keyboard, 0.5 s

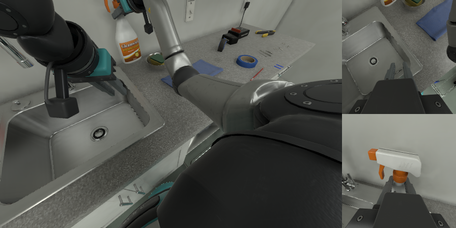R -211 128 602, -68 38 63, 67 -1 74, 30. L -149 214 238, -3 89 46, 99 -1 10, 22. Camera 377, 0 80 60, 100 0 0

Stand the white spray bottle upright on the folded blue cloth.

R> d105 r11 s12 e11 x30
